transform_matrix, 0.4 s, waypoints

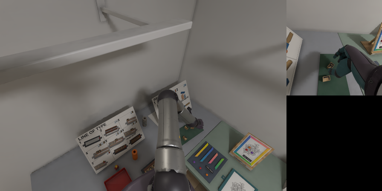R 377 -533 72, 37 -12 -92, -32 -95 -1, 25, tips 15 19 124, 15 75 125, 7 43 74, -10 40 66, -21 39 59. Base. Camera 17 115 972, 65 -32 -69, -44 -90 0
matrix: 0.873 -0.321 0.367 0.377 -0.298 -0.947 -0.119 -0.533 0.385 -0.006 -0.923 0.072; gripper: 0.025; thumb: 0.015 0.019 0.124; index: 0.015 0.075 0.125; middle: 0.007 0.043 0.074; ring: -0.010 0.040 0.066; little: -0.021 0.039 0.059
base: 0.000 0.000 0.000

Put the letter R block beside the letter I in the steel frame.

matrix: 0.723 -0.574 0.383 0.378 -0.506 -0.819 -0.272 -0.533 0.470 0.003 -0.883 0.064; middle: 0.007 0.044 0.073; little: -0.022 0.039 0.060
